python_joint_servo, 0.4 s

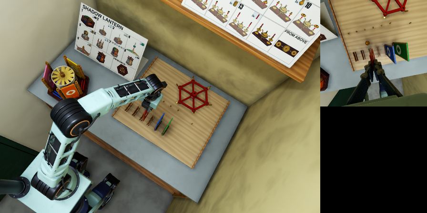R joints 1 29 -17 94 10 58 -24, 529 -126 194, 0 0 -100, 3 -100 0, 4. Torso joints 376. Base. Camera 156 -275 1321, 34 9 -93, 53 -84 12
arm.servo_j([0.023, 0.509, -0.303, 1.641, 0.175, 1.019, -0.416])
arm.gripper.move(0.004)
torso.move(0.376)
base.move(0.000, 0.000, 0.000)

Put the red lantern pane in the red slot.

arm.servo_j([-0.166, 0.386, -0.246, 1.680, 0.107, 1.099, -0.277])
arm.gripper.move(0.000)
